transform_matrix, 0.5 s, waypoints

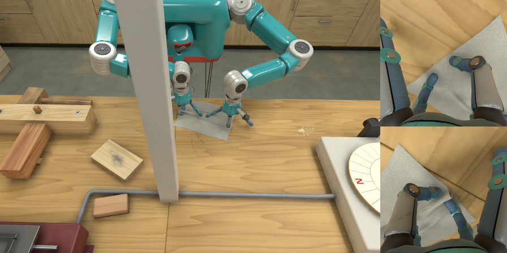R 355 24 859, 0 -1 -100, -97 23 0, 9, tips 0 -13 119, 86 0 116, 0 10 117, -85 0 117. L 415 230 863, 0 1 -100, 97 -22 0, 30, tips 0 21 123, 93 0 111, 0 -22 123, -97 0 108. Camera 1118 84 1642, -65 -2 -76, -3 100 0
right matrix: -0.235 -0.972 -0.004 0.355 -0.972 0.235 -0.006 0.024 0.006 0.002 -1.000 0.859; gripper: 0.009; thumb: 0.000 -0.013 0.119; index: 0.086 0.000 0.116; middle: 0.000 0.010 0.117; ring: -0.085 0.000 0.117
left matrix: 0.224 0.975 0.005 0.415 0.975 -0.224 0.005 0.230 0.006 0.003 -1.000 0.863; gripper: 0.030; thumb: 0.000 0.021 0.123; index: 0.093 0.000 0.111; middle: 0.000 -0.022 0.123; ring: -0.097 0.000 0.108

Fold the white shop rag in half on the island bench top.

right matrix: -0.246 -0.969 0.001 0.355 -0.969 0.246 -0.009 0.025 0.009 -0.004 -1.000 0.854; gripper: 0.000; thumb: 0.000 -0.007 0.117; index: 0.075 0.000 0.121; middle: 0.000 0.002 0.114; ring: -0.085 0.000 0.118
left matrix: 0.223 0.975 0.003 0.415 0.975 -0.223 0.006 0.230 0.006 0.001 -1.000 0.858; gripper: 0.015; thumb: 0.000 0.012 0.124; index: 0.097 0.000 0.108; middle: 0.000 -0.015 0.124
